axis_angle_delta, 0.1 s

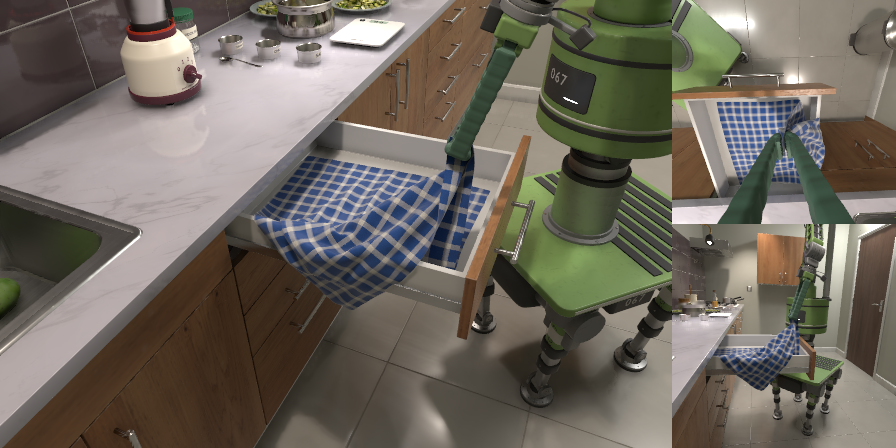R 598 225 1007, 21 -19 -96, 63 78 -1, 2. Camera 1032 887 1440, -24 -75 -61, -94 33 -4

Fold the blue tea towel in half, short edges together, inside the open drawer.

position: -1.8 -1.9 -0.8; rotation: 0.30 0.18 -0.93 9.6; gripper: 0.0
